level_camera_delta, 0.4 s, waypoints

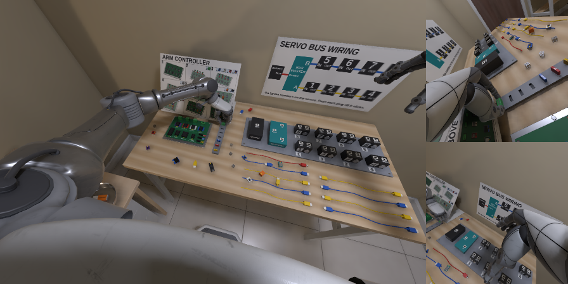R 485 261 348, -30 95 2, 8 0 100, 104, tips 9 -10 133, 25 112 135, 6 113 135, -11 113 131. L 56 624 569, 3 100 -1, -98 3 20, 7, tips 16 -33 134, 17 -65 135, 6 -47 79, -11 -44 71. Base. Head 14 54. Camera 650, 0 82 58, 100 0 0

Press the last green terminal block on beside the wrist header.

R499500500500500500500m500500500 L500492500500501500493t501483495i502515495m500500495r500500495 B500501500 E500500
